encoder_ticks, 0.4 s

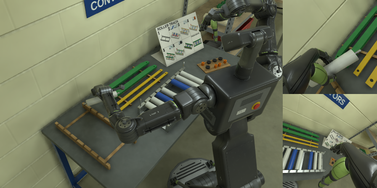R joints 136 18 -67 104 -75 112 -88, 296 -11 522, 0 0 -100, 100 0 0, 96, tips 15 -12 123, 21 106 124, 4 106 125, -13 107 122, -28 104 102. L joints -1 80 -6 93 73 -35 8, 493 521 126, 20 1 -98, -98 -1 -20, 32, tips 15 -23 124, 24 -70 125, 6 -70 125, -10 -43 56, -22 -41 51. Torso joints 474. Base. Camera -532 752 1156, 65 -31 -70, -43 -90 0
3591,2250,1287,3237,1199,3326,1043,96,15,-12,123,21,106,124,4,106,125,-13,107,122,-28,104,102,2032,2958,1985,3107,2878,1646,2141,32,15,-23,124,24,-70,125,6,-70,125,-10,-43,56,-22,-41,51,474,0,0,2048

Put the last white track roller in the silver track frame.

3591,2249,1287,3236,1199,3326,1043,96,15,-12,123,21,106,124,4,106,125,-13,107,122,-28,104,102,2020,2955,1969,3274,2863,1637,2134,17,17,-43,119,23,-61,123,6,-61,122,-10,-43,55,-21,-41,51,474,0,0,2048
